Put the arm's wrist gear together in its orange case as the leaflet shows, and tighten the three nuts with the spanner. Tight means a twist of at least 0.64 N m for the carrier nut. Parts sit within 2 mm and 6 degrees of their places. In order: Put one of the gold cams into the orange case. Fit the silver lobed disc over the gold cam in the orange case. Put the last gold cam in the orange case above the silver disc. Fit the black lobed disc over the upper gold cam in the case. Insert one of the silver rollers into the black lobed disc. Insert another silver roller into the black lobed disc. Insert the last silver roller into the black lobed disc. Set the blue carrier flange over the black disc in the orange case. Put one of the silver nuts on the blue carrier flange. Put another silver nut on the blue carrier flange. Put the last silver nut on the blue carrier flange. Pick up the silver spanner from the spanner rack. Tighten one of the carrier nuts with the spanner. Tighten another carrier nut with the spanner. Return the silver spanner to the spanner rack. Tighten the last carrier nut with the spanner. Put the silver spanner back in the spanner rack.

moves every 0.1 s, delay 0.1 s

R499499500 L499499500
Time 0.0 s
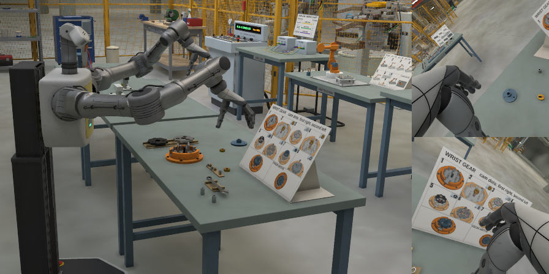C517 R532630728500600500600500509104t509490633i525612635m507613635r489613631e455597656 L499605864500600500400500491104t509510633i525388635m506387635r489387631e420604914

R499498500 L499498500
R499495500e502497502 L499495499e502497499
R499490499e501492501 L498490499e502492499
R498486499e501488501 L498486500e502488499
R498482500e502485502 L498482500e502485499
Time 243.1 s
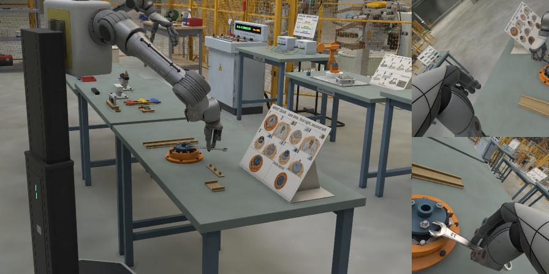C517 R510673790494600505528497596008t516538634i526562636m507563635r489547560e491589683 L450573894500600501402500522104t509510633i525388635m506387635r489387631e349559921

Rt498520493e494509500
Rt498520493e486518498
Rt498520493e482521498
Rt498520493e482522500
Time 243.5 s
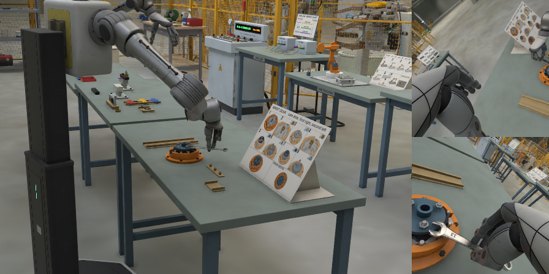C517 R510673790494600505528497596008t516538634i526562636m507563635r489547560e486594682 L451573895500600500402500522104t509510633i525388635m506387635r489387631e349559921

Rt498520493e486517501
Rt498520493
Rt498520493
Rt498520493
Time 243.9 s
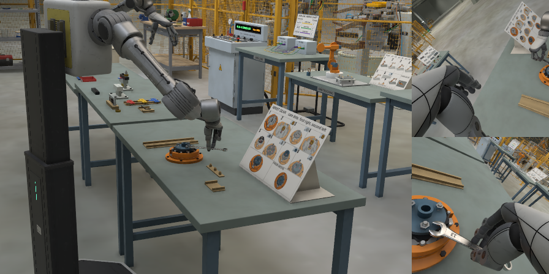C517 R510673790494600505528497596008t516538634i526562636m507563635r489547560e482599682 L450573895500600501402500522104t509510633i525388635m506387635r489387631e349559921

Rt498520493
Rt498520493
R497498499501501499500t498520493
R495498499501502499500t498520493
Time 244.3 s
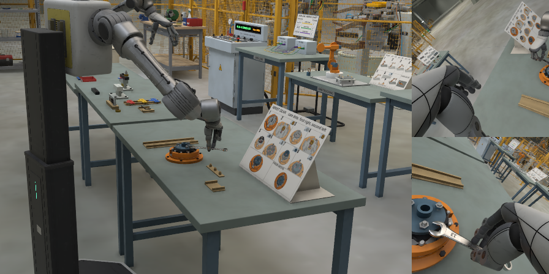C517 R510673790494600506528496596008t516538634i526562636m507563635r489547560e481599682 L451573895500600501402500522104t509510633i525388635m506387635r489387631e349559921

R493499499t498520493
R491500499t498520493
R491500499t498520493
R493499499t498520493
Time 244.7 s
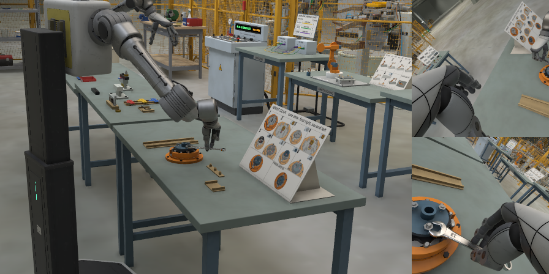C517 R507673790495600506530496595008t516538634i526562636m507563635r489547560e479601681 L451573895500600501402500522104t509510633i525388635m506387635r489387631e349559921

R494500496500505501500t498520493
R494500491500512501500t498520493
R495499488500515500500t498520493
R495499489500515499500t498520493
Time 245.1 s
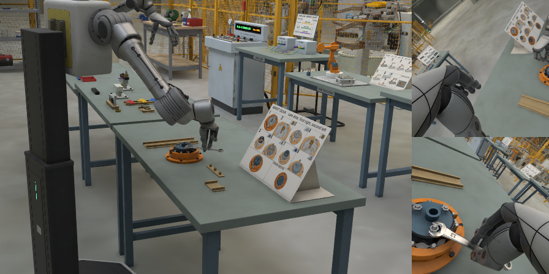C517 R505673787495600507543496590008t516538634i526562636m507563635r489547560e471606678 L451573895500600500402500522104t509510633i525388635m506387635r489387631e349559921

R494499490500514499500t498520493
R495500492500512500500t498520493
R497500495500507500500t498520493
Rt498520493
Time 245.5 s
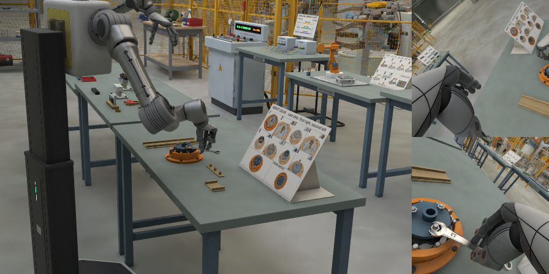C517 R503673784496600508557496582008t516538634i526562636m507563635r489547560e461612677 L450573895500600500402500522104t509510633i525388635m506387635r489387631e349559921

Rt498520493
Rt498520493
Rt498520493
Rt498520493
Rt498520493
R499499499t498520493
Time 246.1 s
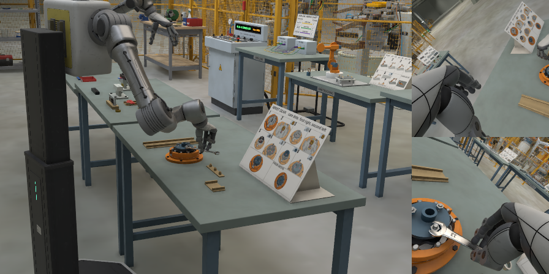C517 R503673783496600508557496582008t516538634i526562636m507563635r489547560e461612677 L451573895500600501402500522104t509510633i525388635m506387635r489387631e349559921

Rt498520493
Rt498520493
Rt499520493
Rt499520493
R498499498500502500500t499520493
R496499494500508500500t499520493
R494499491500513500500t499520493
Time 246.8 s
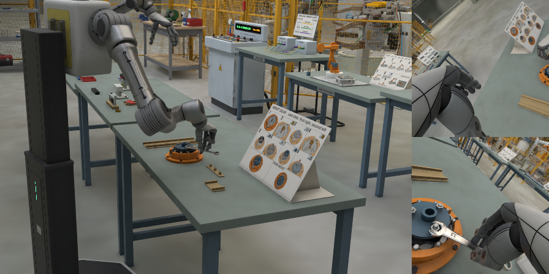C517 R503673783497600508561496579008t516538634i526562636m507563635r489547560e458613677 L451573895500600500402500522104t509510633i525388635m506387635r489387631e349559921

R493500491500513500500t499520493
R493499492500512499500t499520493
R495499494500510499500t499520493
R496500495500507500500t499520493
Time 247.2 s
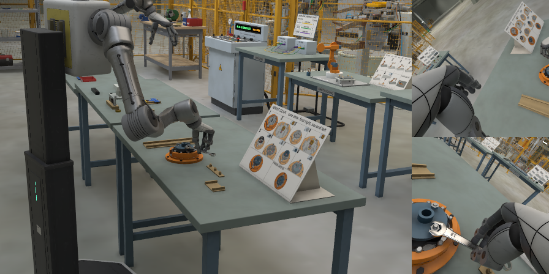C517 R500673779498600509574495567008t516538634i526562636m507563635r489547560e446619677 L450573895500600500402500522104t509510633i525388635m506387635r489387631e349559921

Rt499520493
Rt499519493
Rt499519493
R499499499t499519493
R499499499500501500500t499519493
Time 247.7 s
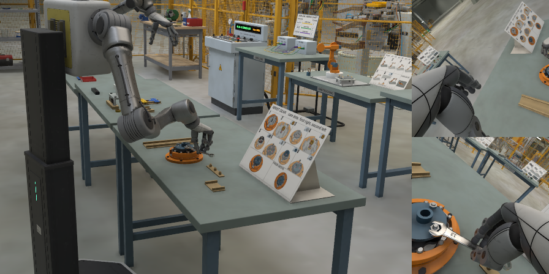C517 R500673779498600509576496565008t517538634i527562636m507563635r489547560e445620678 L451573895500600500402500522104t509510633i525388635m506387635r489387631e349559921

R496499497500505500500t499519493
R494499494500509500500t499519493
R494499494500509500500t499519493
R493500494500508500500t499519493i497488495
